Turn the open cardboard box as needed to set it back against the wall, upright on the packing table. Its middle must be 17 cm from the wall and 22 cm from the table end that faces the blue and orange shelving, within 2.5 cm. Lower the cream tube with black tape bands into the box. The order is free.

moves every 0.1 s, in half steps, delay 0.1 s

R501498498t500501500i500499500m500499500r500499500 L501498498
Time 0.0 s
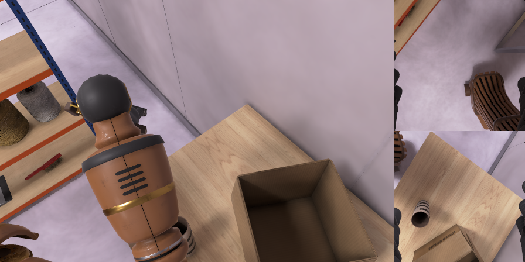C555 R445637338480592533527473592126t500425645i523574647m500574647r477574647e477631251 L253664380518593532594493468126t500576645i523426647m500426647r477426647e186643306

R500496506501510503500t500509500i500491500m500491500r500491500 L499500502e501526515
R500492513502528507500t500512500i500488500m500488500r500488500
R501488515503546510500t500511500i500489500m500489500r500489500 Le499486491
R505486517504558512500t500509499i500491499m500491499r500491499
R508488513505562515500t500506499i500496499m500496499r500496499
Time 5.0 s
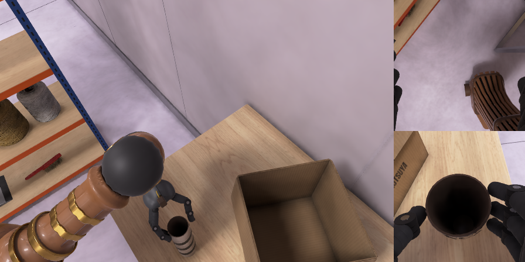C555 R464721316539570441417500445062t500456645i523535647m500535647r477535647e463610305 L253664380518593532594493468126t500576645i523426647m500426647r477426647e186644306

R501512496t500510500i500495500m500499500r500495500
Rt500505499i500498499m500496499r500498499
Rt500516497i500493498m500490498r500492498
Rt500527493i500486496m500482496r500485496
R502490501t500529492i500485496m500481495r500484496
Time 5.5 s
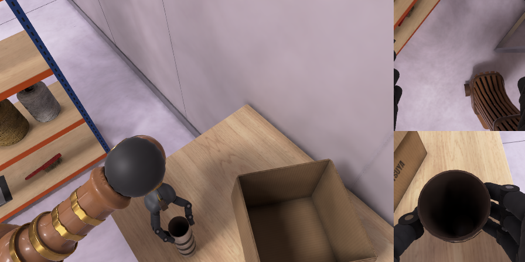C555 R464722315539571441417500445057t500460645i523530646m500534647r477531646e463611306 L253664380518593532594493468126t500576645i523426647m500426647r477426647e186644306

R502472501t500530492i500482496m500478495r500482496
R509450510500498500500t500530492
R522430522500496500500
R531416532500496500500 L499498497
R537410539500494500500
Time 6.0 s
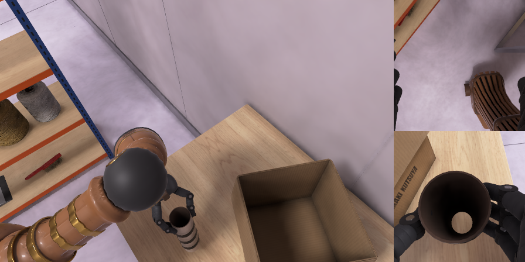C555 R467710319540571442418500443055t500461644i523529646m500533647r477529646e465608298 L253664380518593532594493468126t500576645i523426647m500426647r477426647e186644306

R543406541498494499500 L501500503e501456479
R546406539498494499500 Le501456479
R546406533498494499500
R543404528500492500500
R542400525500492500500
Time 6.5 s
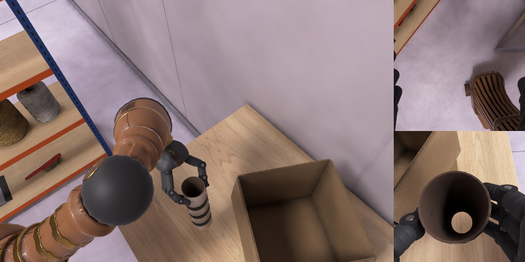C555 R479685329543571444421499438055t500461644i523529646m500533647r477529646e462599290 L253664380518593532594493467126t500576645i523426647m500426647r477426647e186637303

R541400523500492500500
R541400521500492500500 Le501530515
R547402518502492501500
R555406513502492501500
R562410509502492501500
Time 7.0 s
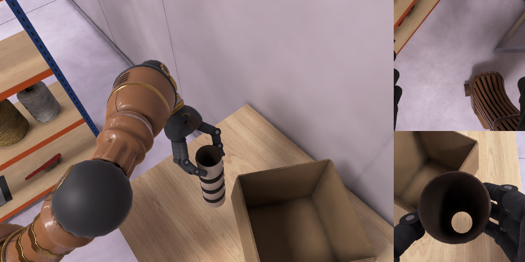C555 R491658336546572448426499433055t500461644i523529646m500533647r477529646e457591284 L253664380518593532594493468126t500576645i523426647m500426647r477426647e186644306

R575428505501492498500
R590450502499494496500
R596480498499496496500
R592506492499498496500
R578524489
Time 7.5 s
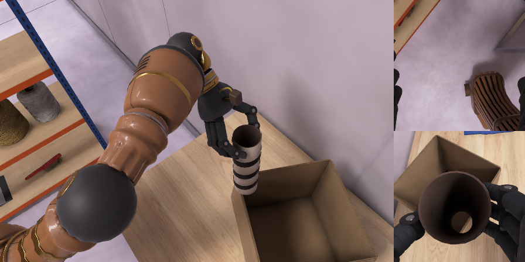C555 R514644336549572451429500429055t500461644i523529646m500533647r477529646e459593283 L253664380518593532594493468126t500576645i523426647m500426647r477426647e186644306

R562530488499500497500
R536522489
R512508496
hold
R496496499
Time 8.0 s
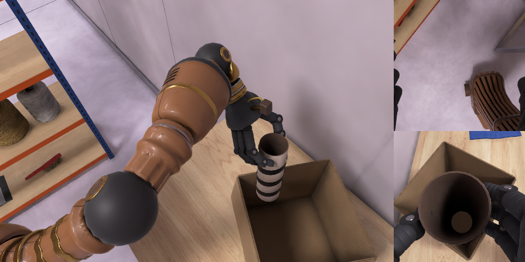C555 R526650333549571450429500429055t500461644i523529646m500533647r477529646e464599284 L253664380518593532594493467126t500576645i523426647m500426647r477426647e186644307

R497498501 Le502518513
R501500504 L501500503
L501500503
hold
R511510493
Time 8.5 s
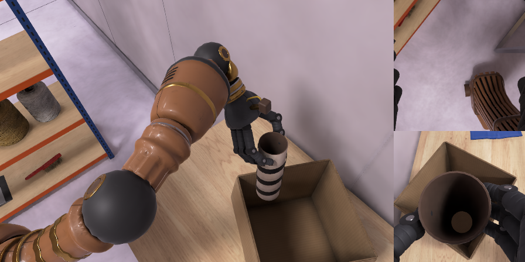C555 R525650334550571450430500429055t500461644i523529646m500533647r477529646e463599284 L253664380518593532594493468126t500576645i523426647m500426647r477426647e186647308

R529526485
R548546477500502500500 Le499472485
R562564473
R566576470
R561584466501500503500
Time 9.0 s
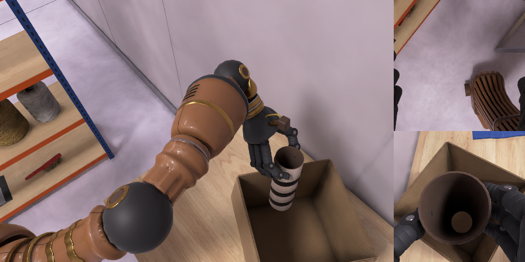C555 R537661329549571450429500430055t500461644i523529646m500533647r477529646e468607283 L253664380518593532594493468126t500576645i523426647m500426647r477426647e186643306

R552586465
R546588465
R540590465503502499500
R535594466
R530598468502500501500
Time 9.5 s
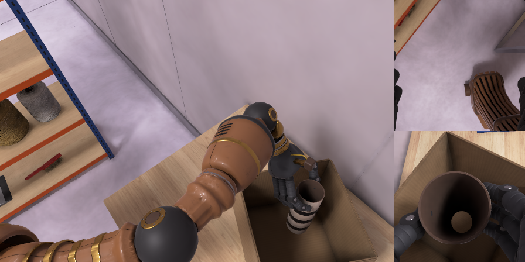C555 R550686320547573451428500431055t500461644i523529646m500533647r477529646e476622279 L253664380518593532594493468126t500576645i523426647m500426647r477426647e186643306

R524600473
R516592480502500501500
R507582487502500501500
R501570496
R498558499 L498500499
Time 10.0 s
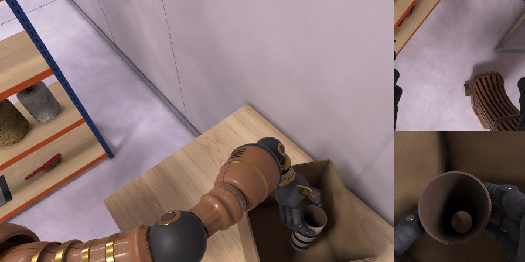C555 R555711314547574451428500431055t500461644i523529646m500533647r477529646e478632281 L253664380518593532594493468126t500576645i523426647m500426647r477426647e186643306

R498542499
R501530498502500501500 L500500500
R501518498 L501498498e501470485
R501508498 Le502476488
hold
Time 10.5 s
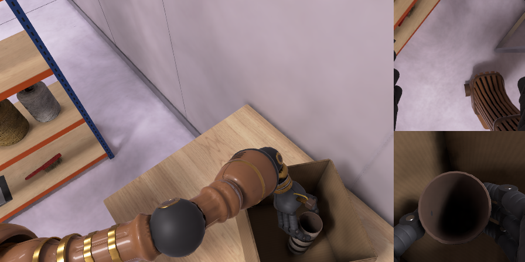C555 R555721314547574452428500431055t500461644i523529646m500533647r477529646e478634288 L253664380518593532594493468126t500576645i523426647m500426647r477426647e186639303

L498500499
Le499516508
R499498502 Le498546523
hold
hold
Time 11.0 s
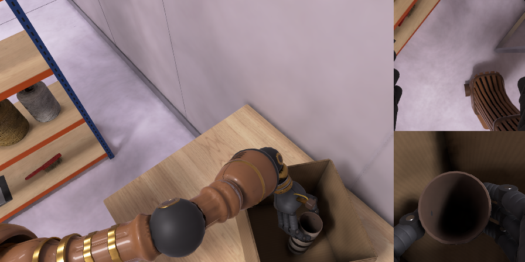C555 R555721314547574452428500431055t500461644i523529646m500533647r477529646e478634288 L253664380518593532594493467126t500576645i523426647m500426647r477426647e186642305

hold
hold
hold
R499498497
hold
